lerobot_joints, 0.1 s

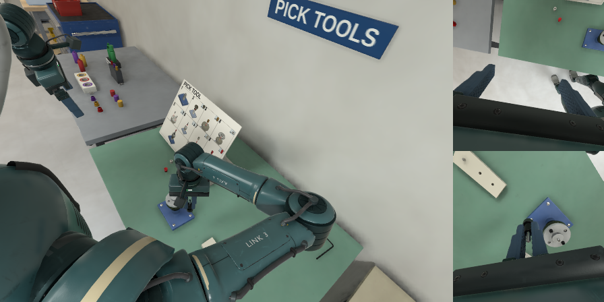R joints 84 41 -98 117 -99 82 -128, 380 -131 140, 0 0 -100, -43 90 0, 11. L joints 117 63 -88 122 98 -98 -155, 404 254 380, 30 2 -95, -54 -82 -19, 110. Torso joints 495. Base. Camera 29 -320 747, 71 20 -68, 37 -92 11
{"right_j1.pos": 84.4, "right_j2.pos": 40.6, "right_j3.pos": -97.7, "right_j4.pos": 117.2, "right_j5.pos": -98.9, "right_j6.pos": 82.2, "right_j7.pos": -128.1, "right_grip.pos": 10, "left_j1.pos": 116.9, "left_j2.pos": 62.8, "left_j3.pos": -88.3, "left_j4.pos": 121.6, "left_j5.pos": 98.5, "left_j6.pos": -97.6, "left_j7.pos": -155.3, "left_grip.pos": 100, "t1.pos": 495.2, "forward.pos": 0.0, "left.pos": 0.0, "turn_left.pos": 0.0}

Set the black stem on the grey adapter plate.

{"right_j1.pos": 86.2, "right_j2.pos": 30.4, "right_j3.pos": -97.5, "right_j4.pos": 109.0, "right_j5.pos": -95.9, "right_j6.pos": 82.1, "right_j7.pos": -144.9, "right_grip.pos": 0, "left_j1.pos": 117.1, "left_j2.pos": 62.7, "left_j3.pos": -88.2, "left_j4.pos": 121.4, "left_j5.pos": 98.7, "left_j6.pos": -97.7, "left_j7.pos": -155.4, "left_grip.pos": 100, "t1.pos": 493.6, "forward.pos": 0.0, "left.pos": 0.2, "turn_left.pos": 0.0}
